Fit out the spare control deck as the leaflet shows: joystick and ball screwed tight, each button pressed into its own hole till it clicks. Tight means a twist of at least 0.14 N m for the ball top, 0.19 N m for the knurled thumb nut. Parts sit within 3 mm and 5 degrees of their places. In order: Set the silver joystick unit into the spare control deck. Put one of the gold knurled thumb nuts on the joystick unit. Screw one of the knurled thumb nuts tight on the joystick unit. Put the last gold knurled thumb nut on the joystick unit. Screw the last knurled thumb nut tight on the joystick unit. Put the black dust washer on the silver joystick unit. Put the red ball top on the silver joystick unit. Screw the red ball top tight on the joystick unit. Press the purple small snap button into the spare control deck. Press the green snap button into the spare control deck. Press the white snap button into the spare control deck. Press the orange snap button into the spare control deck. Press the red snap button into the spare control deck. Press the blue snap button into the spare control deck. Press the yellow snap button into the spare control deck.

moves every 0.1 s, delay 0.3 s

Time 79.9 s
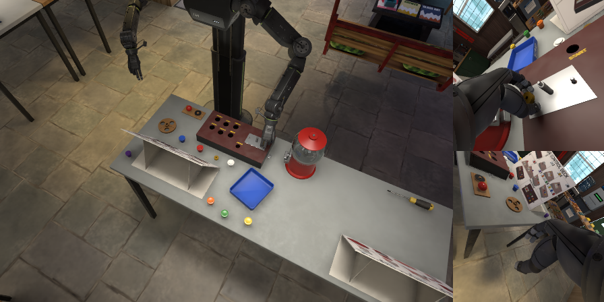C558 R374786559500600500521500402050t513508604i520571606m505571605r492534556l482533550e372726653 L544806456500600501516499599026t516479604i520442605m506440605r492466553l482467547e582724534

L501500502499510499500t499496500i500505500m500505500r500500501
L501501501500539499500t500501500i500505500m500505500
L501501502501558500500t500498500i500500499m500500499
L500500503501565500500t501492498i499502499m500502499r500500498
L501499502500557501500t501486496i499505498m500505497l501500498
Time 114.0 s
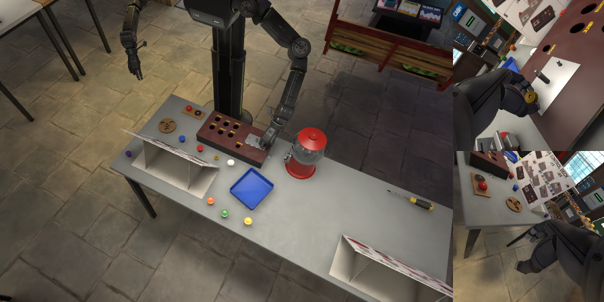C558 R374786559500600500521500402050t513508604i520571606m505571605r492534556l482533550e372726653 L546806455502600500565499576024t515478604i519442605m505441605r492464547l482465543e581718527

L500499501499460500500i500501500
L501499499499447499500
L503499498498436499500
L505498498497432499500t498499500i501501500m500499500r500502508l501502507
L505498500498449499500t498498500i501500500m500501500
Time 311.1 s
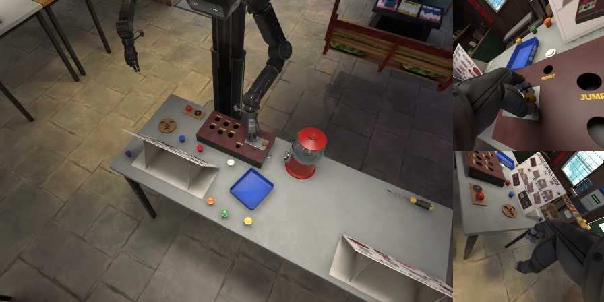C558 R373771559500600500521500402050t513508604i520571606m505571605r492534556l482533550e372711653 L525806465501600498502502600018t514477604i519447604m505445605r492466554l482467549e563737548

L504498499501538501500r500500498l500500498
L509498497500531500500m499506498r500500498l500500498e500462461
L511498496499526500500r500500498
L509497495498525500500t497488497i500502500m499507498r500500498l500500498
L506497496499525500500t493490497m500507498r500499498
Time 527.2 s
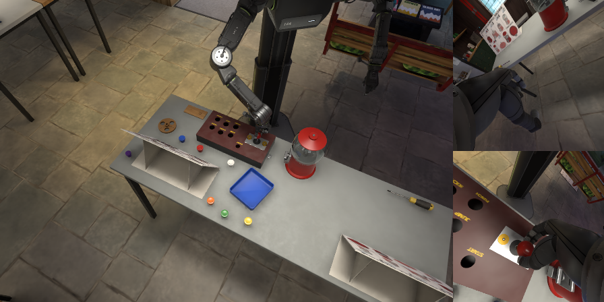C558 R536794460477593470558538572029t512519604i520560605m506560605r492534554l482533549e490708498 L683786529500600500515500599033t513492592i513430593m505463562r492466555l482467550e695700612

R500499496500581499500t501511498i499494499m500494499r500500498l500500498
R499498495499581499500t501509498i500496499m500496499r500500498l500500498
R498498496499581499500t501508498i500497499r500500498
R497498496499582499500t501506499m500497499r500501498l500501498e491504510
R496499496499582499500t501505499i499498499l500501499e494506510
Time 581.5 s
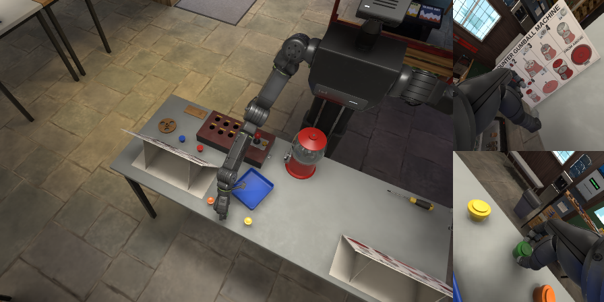C558 R494816366499600497478497403029t513518604i520559605m505559605r492534548l482534543e528740449 L701757338500600500546500589033t513492592i513430593m505463562r492466555l482467550e723709431

R504469507
R510468515
R517468525
R525469534
R531470542499499499500e515511554
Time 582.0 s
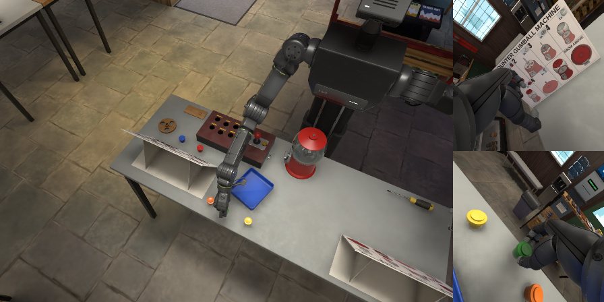C558 R495807366499600497477497403028t512518604i520559605m505559605r491535547l482535543e528741454 L701757338500600500546500589033t513492592i513430593m505463562r492466555l482467550e723709431

R535472547
R537474550500499499500
R534477548
R530481543
R522485534
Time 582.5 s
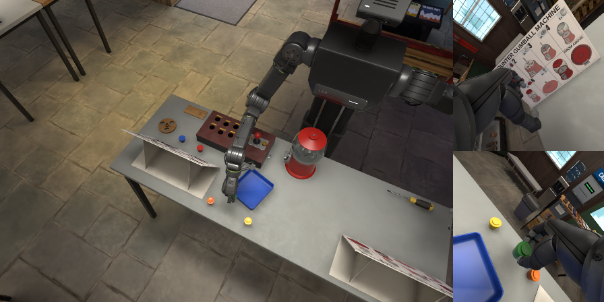C558 R505795380499600496478496403028t512518604i520559605m505559605r491535547l482535543e532745472 L701757338500600500546500589033t513492592i513430593m505463562r492466555l482467550e723709431

R516490524
R510494515
hold
hold
hold
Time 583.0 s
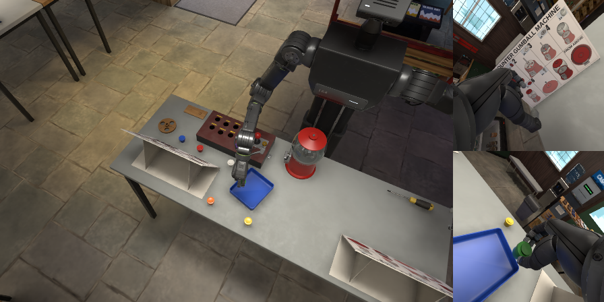C558 R514789394499600496478496402028t512518604i520559605m505559605r491535547l482535543e537745489 L701757338500600500546500589033t513492592i513430593m505463562r492466555l482467550e723709431

hold
hold
B495495500
B487486499
B477476499
B469467498
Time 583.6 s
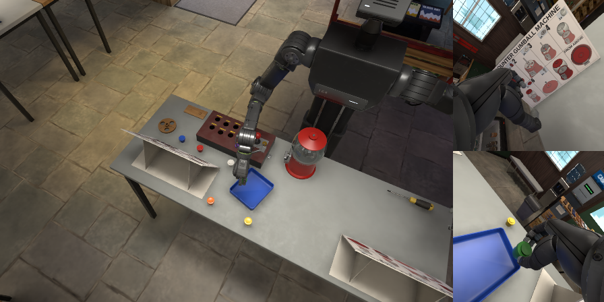C558 R515788395499600497478497402028t512518604i520559605m505559605r491535547l482535543e538745491 L701757338500600500546500589033t513492592i513430593m505463562r492466555l482467550e723709431

B463460498
B458455498
B455453498
B455452497
B456454497
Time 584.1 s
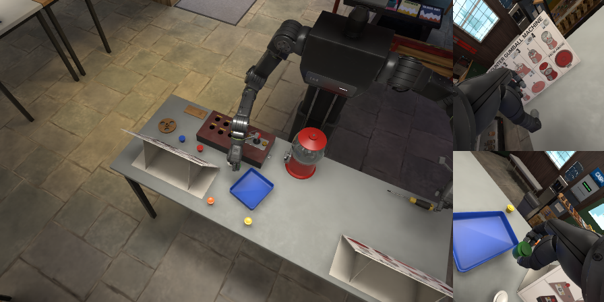C558 R507788416499600497478497403028t512518604i520559605m505559605r491535547l482535543e532745510 L693756358500600500547500588033t513492592i513430593m505463562r492466555l482467550e717709448

B459457498
B464462498
B471469499
B479477499
B488487499
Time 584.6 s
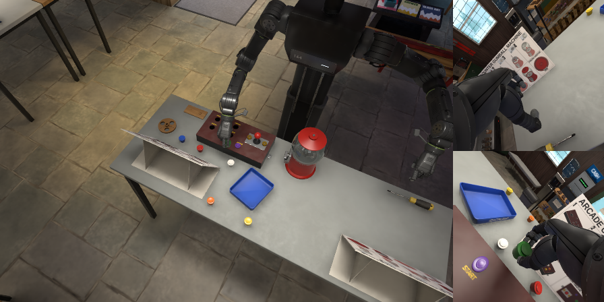C558 R496788448500600496477496403028t512518604i520559605m505559605r491535547l482535543e521745541 L681756389500600500547500588033t513492592i513430593m505463562r492466555l482467550e706709478

hold
hold
hold
hold
Rt502513497r500501500
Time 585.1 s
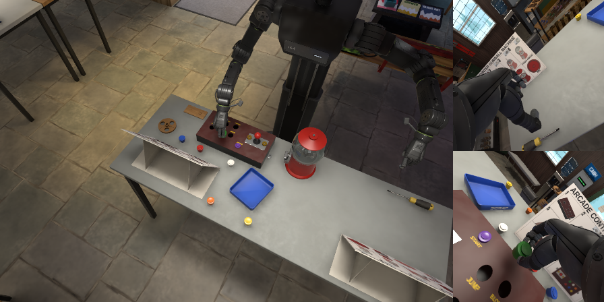C558 R492788459500600496477496403028t512518604i520559605m505559605r491535547l482535543e517745554 L677756399500600500548500588033t513492592i513430593m505463562r492466555l482467550e701709490

hold
hold
hold
hold
R504503505
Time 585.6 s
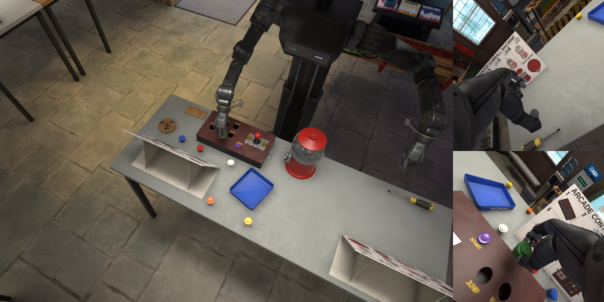C558 R492788459499600497477497403028t513518604i520559605m505559605r492536547l482535543e517745554 L677757399500600500548500588033t513492592i513430593m505463562r492466555l482467550e701709490

R508507512
R516515521
R521520528500499500500
R522523529
R519522525
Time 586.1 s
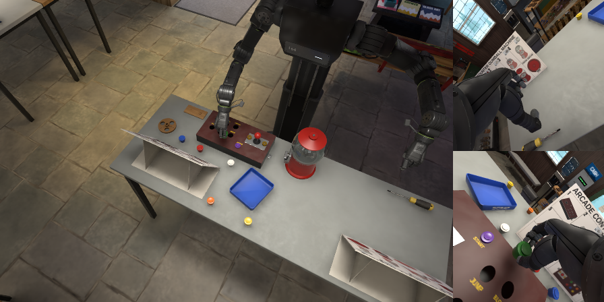C558 R494790460499600497477497403028t513518604i520559605m505559605r492536547l482535543e518745555 L677757398500600500548500588033t513492592i513430593m505463562r492466555l482467550e701709490

R514518518
R509515511
R505511506
hold
hold
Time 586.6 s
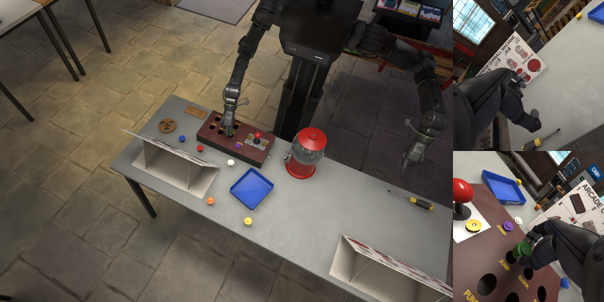C558 R501797469499600497477497403028t513518604i520559605m505559605r492536547l482535543e524744564 L677757398500600500548500588033t513492592i513430593m505463562r492466555l482467550e701709490

hold
hold
R499502500
R498503500
R498504500
R498504500
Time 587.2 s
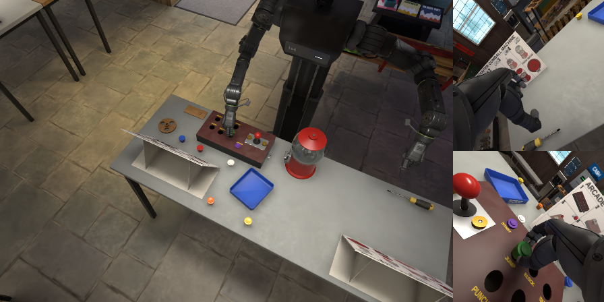C558 R502800470499600497477497403028t513518604i520559605m505559605r492536547l482535543e525744565 L677757398500600500548500588033t513492592i513430593m505463562r492466555l482467550e701709490

R499506501
R499508501t500513497i500493499m500495499
R500511501
R500512501
R500510501
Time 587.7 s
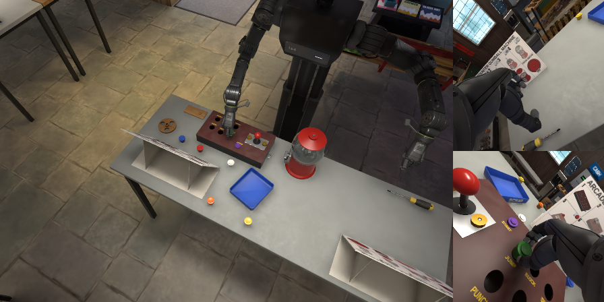C558 R502801470499600497477497403028t513518604i520559605m505559605r492536547l482535543e525744564 L677757398500600500548500588033t513492592i513430593m505463562r492466555l482467550e701709490

R499507500t501509498i499495499m500496499
R499505500t501503500i500498500m500498500
R499504500t500499500i500501500m500501500
Rt500499500i500501500m500501500
R499501501t500499500i500502500m500502500
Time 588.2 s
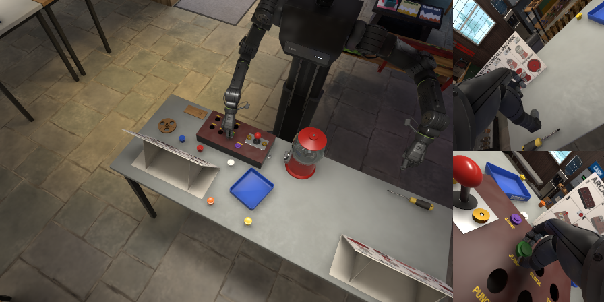C558 R502805470499600497477497403029t512518604i521559606m505559605r492536547l482535543e525744564 L677757398500600500548500588033t513492592i513430593m505463562r492466555l482467550e701709490

R499498501t500498500i500503500m500503500
R499494501t501495500i500507500m500506500r500499501l500499501
R500490501t501494500i499507500m500506500r500500503l500500502
R501488501t501504500i499494500m500496500r500498508l501498507
R501488501i499494500m500494500
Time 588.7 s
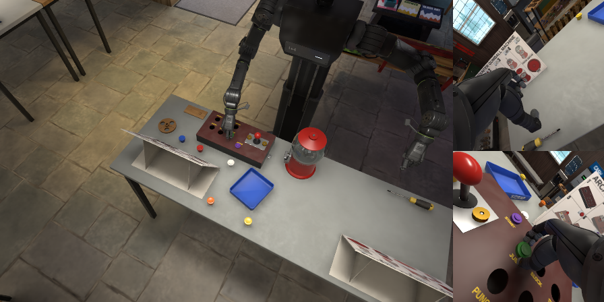C558 R502806470499600497477497403034t512515604i521562606m505562606r492536547l482535543e525744563 L677757398500600500548500588033t513492592i513430593m505463562r492466555l482467550e701709490

R501490501i500494500
R500494501t500505500i500493500m500494500
Rt499504500m500494500
Rt499504500i500493500m500494500
Rt500505500i500493500m500494500
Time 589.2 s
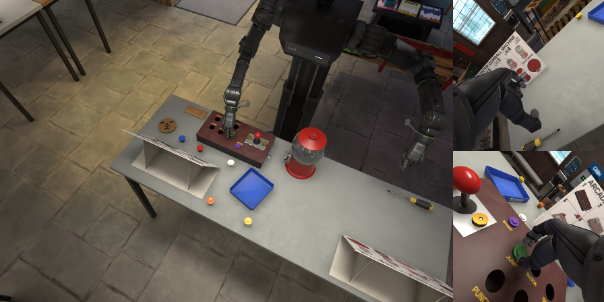C558 R502802470499600497477497403030t513518605i520560606m505560606r492534555l482533550e525744564 L677757398500600500548500588033t513492592i513430593m505463562r492466555l482467550e701709490

Rt500505500i500493500m500494500
Rt500505500i500492500m500494500
Rt500505500i500492499m500494499
Rt500505500m500494500
Rt500505500m500494500
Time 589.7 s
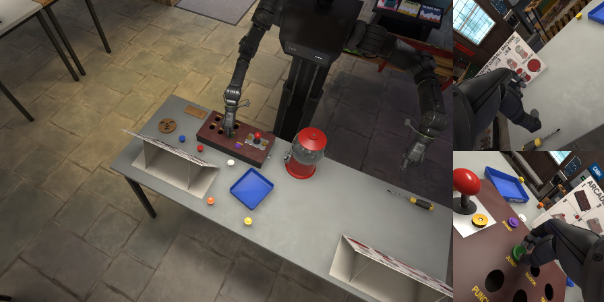C558 R502801470499600497477497403013t513524605i520549606m505550606r492534555l482533550e525744565 L677757398500600500548500588033t513492592i513430593m505463562r492466555l482467550e701709490

Rt500505500m500496500
Rt500506500
R499500500t500506500
Rt500504499i499498500m500498499
Rt501508497i498496499m500496498r500500498l500500499
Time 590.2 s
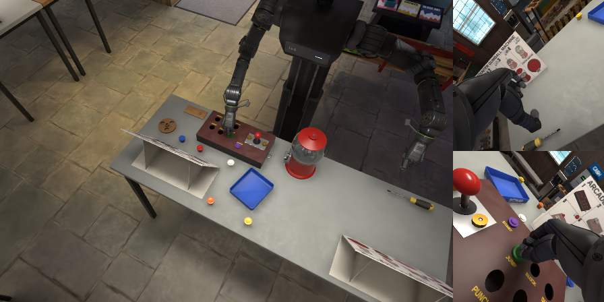C558 R502801470499600497477497403000t513532605i520542605m505542606r492534555l482533550e525744565 L677757398500600500548500588033t513492592i513430593m505463562r492466555l482467550e701709490

Rt501509496i498495498l500500498
Rt501511496i498495498m499495497r500500497
Rt501511496i499494498m499495497l501500498
Rt501511496r500500498l501500498
Rt502513495i498493497m500494497r500500498
R500501501r500500498l500500498
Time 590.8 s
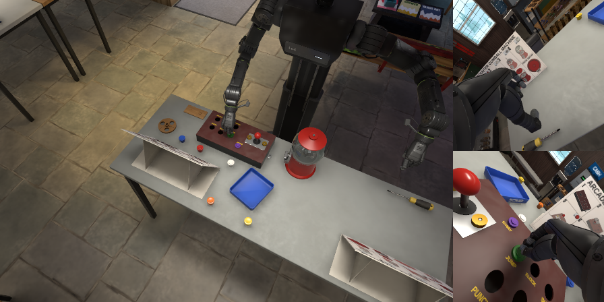C558 R502801470499600497477497403000t513536604i519541605m505541605r492534553l482533548e525744565 L677757398500600500548500588033t513492592i513430593m505463562r492466555l482467550e701709490

R499503501t501512495r500500498l500500498
R499505501t501512495r500500498
R499506501t501513494r500501498l500501498
R499506501r500501498
R500506501
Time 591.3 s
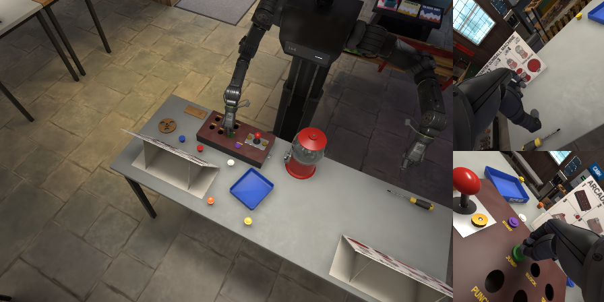C558 R502802470499600497477497403000t513537604i520541605m506541605r492534550l482533545e525744565 L677757398500600500548500588033t513492592i513430593m505463562r492466555l482467550e701709490

R500505500r500501499l500501499
R500506500
hold
Rr499501499
hold
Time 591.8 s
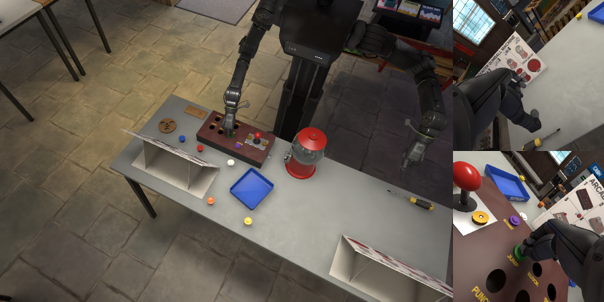C558 R502803470499600497477497403000t513537604i520541605m506540605r492535548l482534543e525744564 L677757399500600500548500588033t513492592i513430593m505463562r492466555l482467550e701709490

hold
R499502501
R499497501
R499488501
R499478499500499500500
R499472494500496500500t501508497i499497498m499498498r500500501l500500501
R500473485499491500500t500502499i500501499m500502499r500499503l500499503
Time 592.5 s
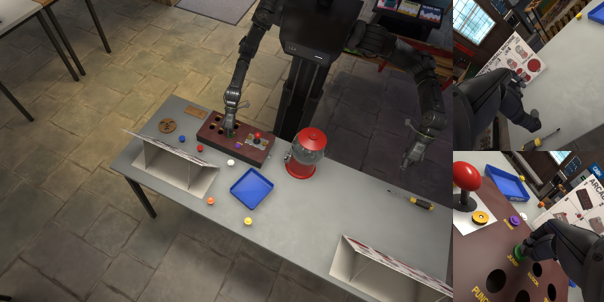C558 R502803470499600497477497403000t513537603i520541605m506540605r491536547l482535543e525744564 L677757399500600500548500588033t513492592i513430593m505463562r492466555l482467550e701709490

R499482470499486500500t500491501i501509500m500510500r501497506l501498506
R499492455500482500500t500495501i500504500m500505501r500498507
R497502444500479500500t500491501i500508501m500508501l500499503e466504446
R497509438500477500500t500496500i500503500m500503500l500500502e468503437
R497514439500477500500t500492500i500508500m500508500
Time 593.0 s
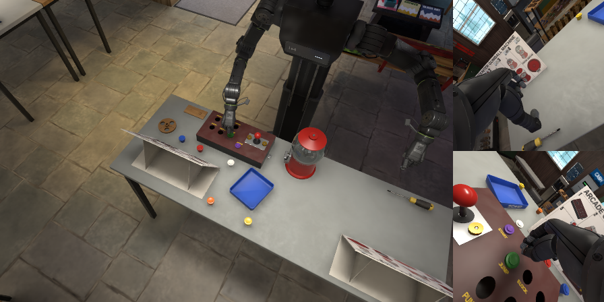C558 R502795466499600496484496401000t513536603i520544605m505544604r491534550l482534546e520743563 L677757399500600500548500588033t513492592i513430593m505463562r492466555l482467550e701709490

R497516443499478500500t500488500i500512500m500512500
R498518452499481500500t500484500i500516500m500516500
R499520462499485500500t500484500i500516500m500516500
R500518474499489500500
R500515485499492500500t500494500
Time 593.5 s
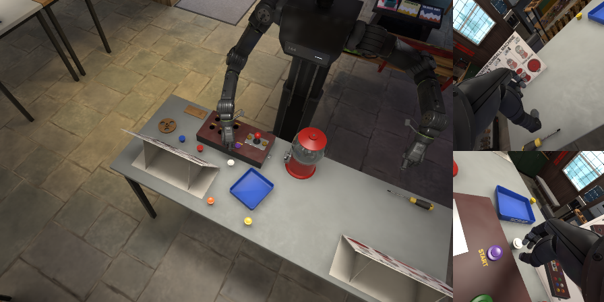C558 R502798444500600497513497401020t513523604i520555605m505556605r491534555l482533550e508744540 L677757398500600500548500588033t513492592i513430593m505463562r492466555l482467550e701709490

R500510493
R500506498499497500500
hold
R500502501500499500500
hold
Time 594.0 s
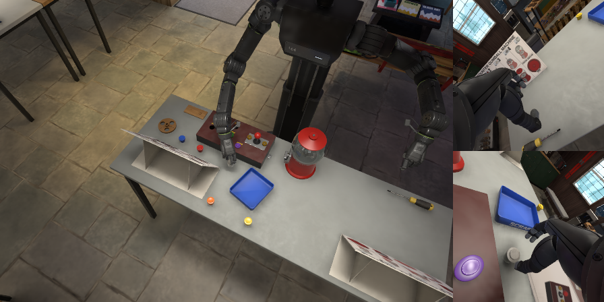C558 R502805433501600497528496404051t513508604i520571605m505571605r491534555l482533550e506743526 L677757398500600500548500588033t513492592i513430593m505463562r492466555l482467550e701709490

hold
hold
hold
hold
R500499502
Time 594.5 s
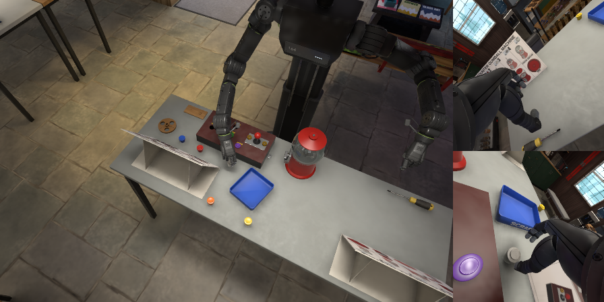C558 R502806433501600496530496405052t513507604i520571605m505572605r491534555l482533550e506742525 L677757398500600500548500588033t513492592i513430593m505463562r492466555l482467550e701709490

hold
R500499502
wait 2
R500504502
R500510502
R501515502
R500518502
R500519501
R499518501
R499515501
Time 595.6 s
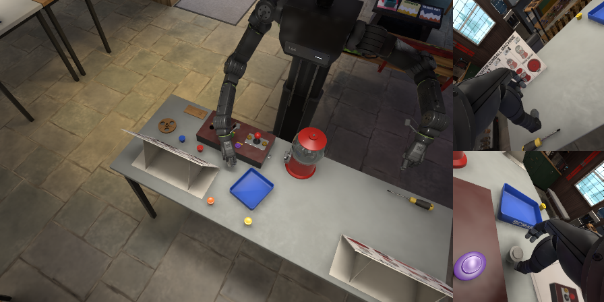C558 R502809433501600496530496405052t513507604i520571605m505572605r491534555l482533550e506743525 L677757398500600500548500588033t513492592i513430593m505463562r492466555l482467550e701709490

R500511501t500504500i500497500m500497500
R500507501t500506500i500495500m500495500
R500505502t500506500i500495500m500495500
Rt500505500i500495500m500495500
Rt500504500i500495500m500495500
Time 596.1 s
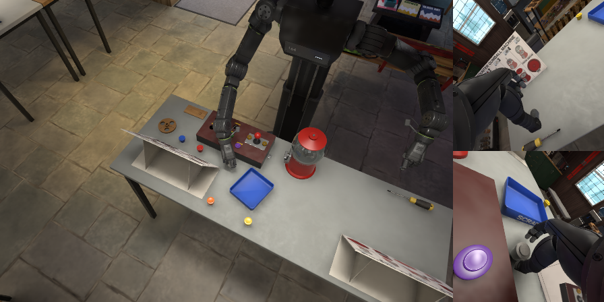C558 R502815433501600496530496405048t513509604i520570605m505570605r491534555l482533550e508743522 L677757398500600500548500588033t513492592i513430593m505463562r492466555l482467550e701709490

Rt500504500i500495500m500495500
R500500501t500504500i500495500m500495500
Rt500504500i500495500m500495500
Rt500504500i500495500m500495500
Rt500502500i499499500m500499500
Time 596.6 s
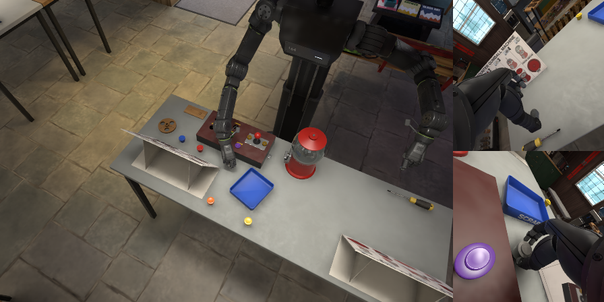C558 R502816433501600496530496405033t513516605i520562605m505562605r491534555l482533550e508743522 L677757398500600500548500588033t513492592i513430593m505463562r492466555l482467550e701709490

Rt500507499i499498500m500498499r500500499l500500499
Rt501512497i499496499m500497498r500500497l501500498
Rt501513497m500495498
Rt501513497i499493498m500493498l501500498
R500495501i499492498r500500498l501500498
R500490501r500500498
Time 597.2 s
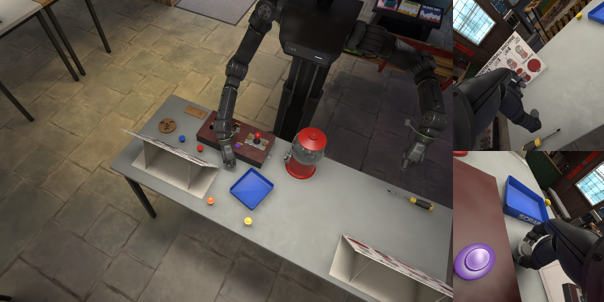C558 R502816433501600497530496405029t513518604i520560606m505560605r491534553l482533549e508743522 L677757398500600500548500588033t513492592i513430593m505463562r492466555l482467550e701709490

R500482501r500500498l500500498
R499476501
R499469503r500500498l500500498
R498465506
R495462517
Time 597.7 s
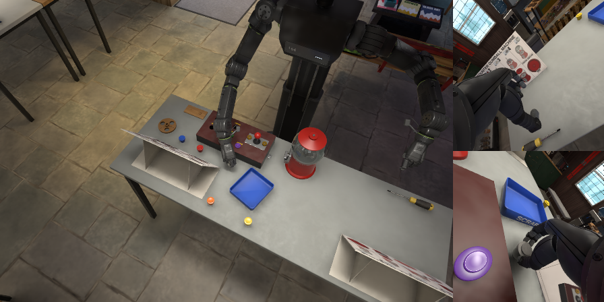C558 R502813433501600497530496405028t513518604i520559605m506559605r492533551l482533546e508743523 L677757398500600500548500588033t513492592i513430593m505463562r492466555l482467550e701709490

R492462529r500501499l500501499
R486467545
R483475557
R481485565
R480493567r500501499l500501499
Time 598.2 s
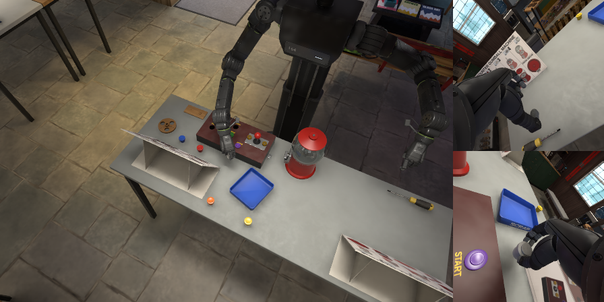C558 R500800438501600496530496405028t513518604i520559605m506559605r492534549l482533544e504742531 L677757398500600500548500588033t513492592i513430593m505463562r492466555l482467550e701709490

R481499564
R483503558
R485506550e496482539
R487509541i500493499r500501499e498486529
R490511529
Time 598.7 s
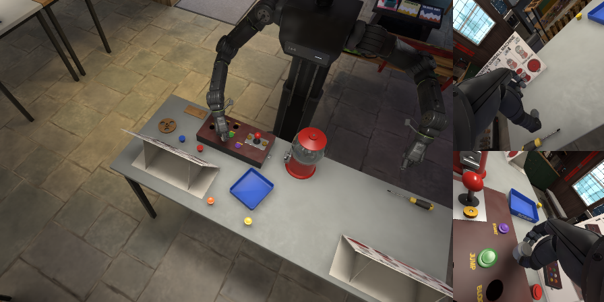C558 R493795461501600496530496405028t513518604i520559605m506559605r492535548l482535543e497736553 L677757398500600500548500588033t513492592i513430593m505463562r492466555l482467550e701709490

R494511518
R497509510
hold
R499503502
hold
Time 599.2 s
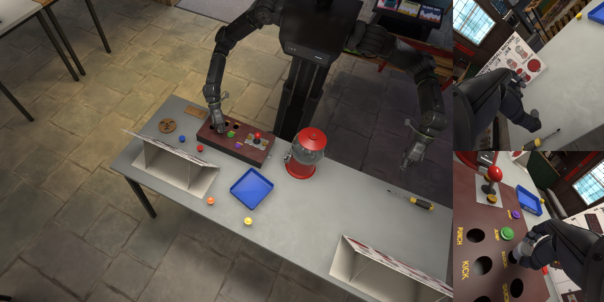C558 R489798474501600496530496405028t513518604i521559606m506559605r492536547l482535543e496730564 L677757398500600500548500588033t513492592i513430593m505463562r492466555l482467550e701709490

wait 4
R500500500
hold
hold
R500502500
R499503500
R499504500
R499505500
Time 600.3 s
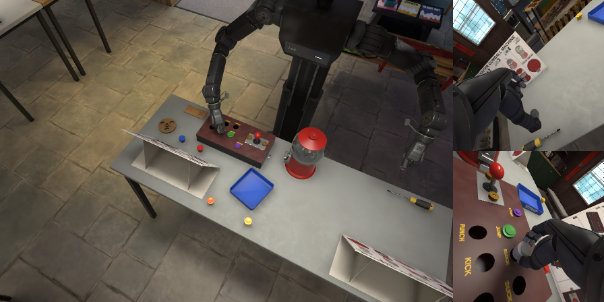C558 R488800475501600496530496405028t513518604i521559606m506559605r492536547l482535543e496730564 L677757398500600500548500588033t513492592i513430593m505463562r492466555l482467550e701709490

R500506500
R500508500t502512497i498493498
R500510501
R500512501
R500511501
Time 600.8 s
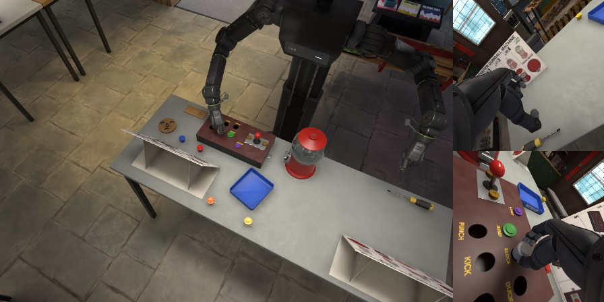C558 R488801474501600496530496405028t513518604i521559606m506559605r492536547l482535543e497731564 L677757398500600500548500588033t513492592i513430593m505463562r492466555l482467550e701709490

R500508501t501510498i500496499m499496499
R500505501t500503500i500498500m500499500
R500504501t500499500i500501500m500501500
Rt500499500m501501500
Rt500498500i500502500m500502500
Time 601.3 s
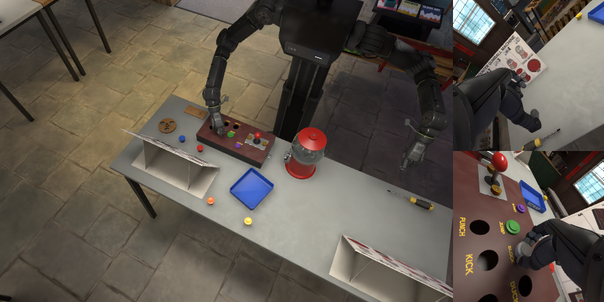C558 R488805474501600496530496405028t513518604i520559605m505559605r492536547l482535543e498733562 L677757398500600500548500588033t513492592i513430593m505463562r492466555l482467550e701709490

R500498501t500498500i500502500m500503500
R500494500t500494500i500507500m500506500r500499501l500500501
R500490500t500494500m500506500r500498503l501498502
R501488501t499504500i500496500m500496500r500498508l501498507
R500489501i500495500m500495500
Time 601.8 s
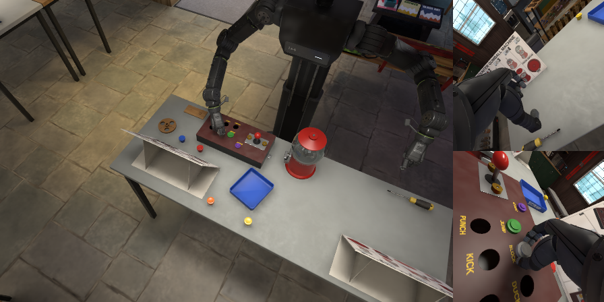C558 R488806475501600496530496405033t513515604i520561605m506561605r492536547l482535543e498733562 L677757398500600500548500588033t513492592i513430593m505463562r492466555l482467550e701709490

R500490501i500495500m500495500
Rt500505500i500495500m500495500
Rt500504500i500495500m500495500
Rt500504500i500494500m500495500
Rt500504500i500494500m500495500
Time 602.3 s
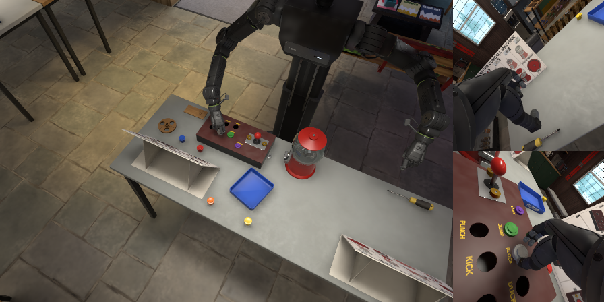C558 R489802475501600496530496405031t512517604i520561605m506561605r492533555l482533549e497731563 L677757398500600500548500588033t513492592i513430593m505463562r492466555l482467550e701709490

Rt500505500i500494500m500495500
Rt500505500i500494500m500495500
Rt500505500i500494500m500495500
Rt500505500i500494500m500495500
Rt500505500i500494500m500494500
